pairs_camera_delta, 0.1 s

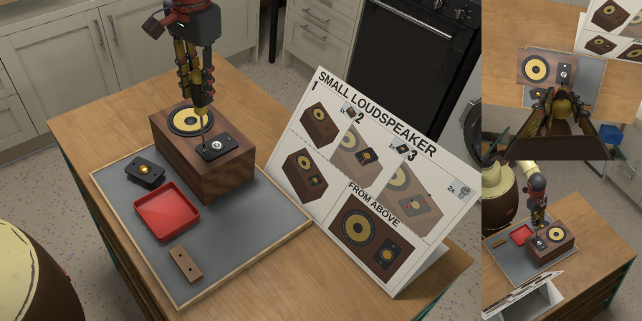R -80 -137 799, 0 67 74, 74 49 -45, 30. Camera 803, 0 -67 -74

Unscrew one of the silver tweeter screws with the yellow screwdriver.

position x=+1 y=+1 z=-1 rotation rx=+0.0 ry=+20.0 rz=+22.1 grip=-9
